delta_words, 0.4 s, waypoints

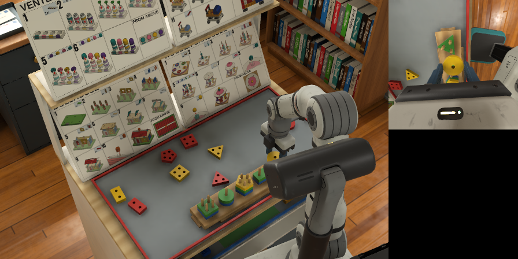R 222 1328 1091, 1 100 0, 57 0 -82, 51. Base. Camera 2299, -2 74 68, 100 3 0

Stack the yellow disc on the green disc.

R left 128 down 3 near 76 tipaway 0 close 4 B500500500
